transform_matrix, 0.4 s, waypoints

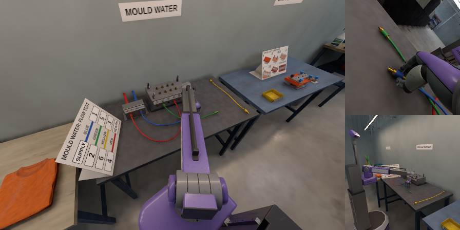R 494 -477 17, -4 3 -100, -100 -8 3, 11, tips 16 35 121, 24 62 123, 6 59 122, -8 31 75, -17 31 67. Base. Camera 19 122 808, 53 -40 -75, -60 -80 0
matrix: 0.077 -0.996 -0.037 0.494 -0.997 -0.078 0.030 -0.477 -0.032 0.034 -0.999 0.017; gripper: 0.011; thumb: 0.016 0.035 0.121; index: 0.024 0.062 0.123; middle: 0.006 0.059 0.122; ring: -0.008 0.031 0.075; little: -0.017 0.031 0.067
base: 0.000 0.000 0.000

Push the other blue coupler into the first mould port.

matrix: 0.077 -0.996 -0.037 0.495 -0.996 -0.078 0.029 -0.477 -0.032 0.034 -0.999 0.017; gripper: 0.000; thumb: 0.019 0.062 0.108; index: 0.021 0.045 0.118; middle: 0.006 0.043 0.115; ring: -0.008 0.029 0.068; little: -0.016 0.031 0.061
